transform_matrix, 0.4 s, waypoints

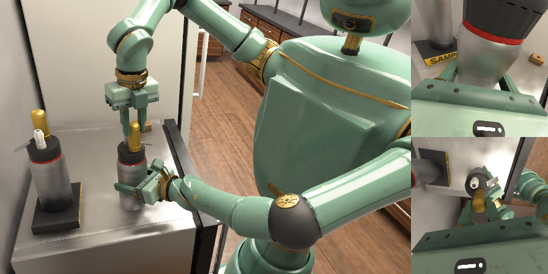R 460 -230 267, 0 0 -100, -100 -6 0, 29. L 467 -257 86, 46 -85 -26, -88 -48 0, 78. Base. Camera 677 340 657, -51 -66 -55, -83 55 11
right matrix: 0.062 -0.998 -0.003 0.460 -0.998 -0.062 -0.001 -0.230 0.001 0.003 -1.000 0.267; gripper: 0.029
left matrix: 0.125 -0.880 0.459 0.467 -0.230 -0.476 -0.849 -0.257 0.965 0.001 -0.262 0.086; gripper: 0.078
base: 0.000 0.000 0.000

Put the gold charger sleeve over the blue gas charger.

right matrix: -0.718 -0.696 -0.004 0.460 -0.696 0.718 0.000 -0.230 0.003 0.003 -1.000 0.268; gripper: 0.000
left matrix: 0.125 -0.879 0.460 0.467 -0.228 -0.477 -0.849 -0.257 0.966 0.002 -0.260 0.086; gripper: 0.068
